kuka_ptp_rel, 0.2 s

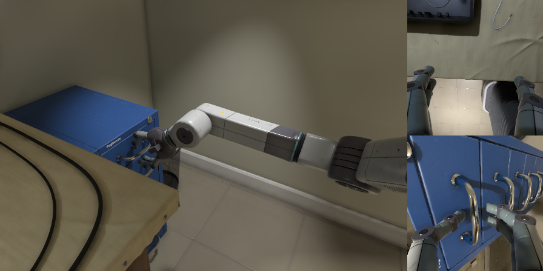R joints 50 47 -14 79 -133 40 2, 846 -451 543, 79 0 -62, -62 0 -79, 32, tips 0 -25 145, 12 24 147, -12 24 147. L joints 19 118 18 108 -62 86 -65, 567 362 823, 0 0 -100, 0 -100 0, 126, tips 0 75 145, 12 -74 147, -12 -74 147. Torso joints 8. Camera 366 40 1043, 39 -74 -55, -87 -49 3

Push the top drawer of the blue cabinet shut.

R: PTP_REL {A1 -0.27, A2 0.18, A3 0.12, A4 0.36, A5 -0.02, A6 0.06, A7 0.21}
R: GRIP(41.9)
R: SET_thumb({thumb_x 0.0, thumb_y -1.2, thumb_z -0.2})
